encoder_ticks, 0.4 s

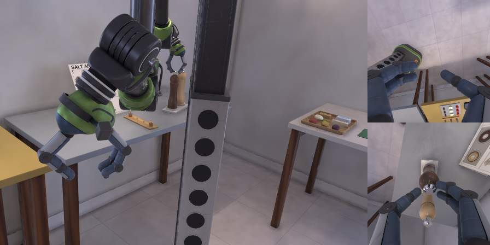R joints 91 32 67 -40 -105 -85, 6 -783 248, 0 -1 -100, 97 -24 0, 29, tips 0 -24 146, 12 22 147, -12 23 147. L joints 94 -7 131 36 -101 130, 119 551 313, 0 0 -100, 87 50 0, 42, tips 0 30 129, 12 -29 131, -12 -29 131. Torso joints 812. Base. Camera -26 1031 605, -2 -94 -35, -100 -1 9
3078,2415,2805,1588,855,1077,29,0,-24,146,12,22,147,-12,23,147,3123,1969,3534,2462,894,3528,42,0,30,129,12,-29,131,-12,-29,131,812,0,0,2048

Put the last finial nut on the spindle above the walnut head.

3100,2300,3009,1729,1164,506,30,0,-24,146,12,23,147,-12,23,147,3123,1969,3535,2462,894,3527,42,0,30,129,12,-29,131,-12,-28,131,812,0,0,2048
